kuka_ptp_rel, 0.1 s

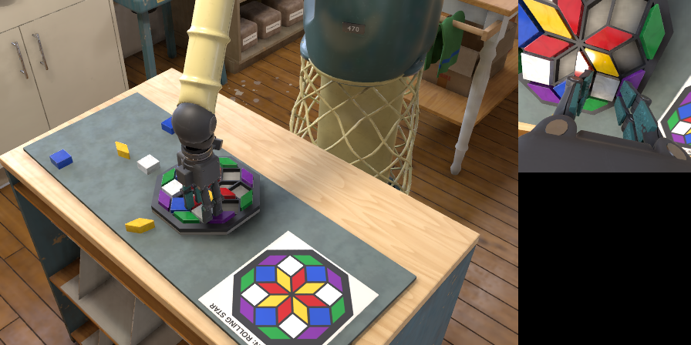R joints 131 -2 0 95 3 -36 26, 799 -199 62, 0 1 -100, 45 89 0, 48. Torso joints 655. Base. Camera 1649 229 987, -71 -25 -66, -32 95 -1

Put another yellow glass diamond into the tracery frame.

PTP_REL {A1 0.21, A2 0.17, A3 -0.20, A4 -0.32, A5 0.11, A6 -0.56, A7 0.16}
GRIP(55.2)
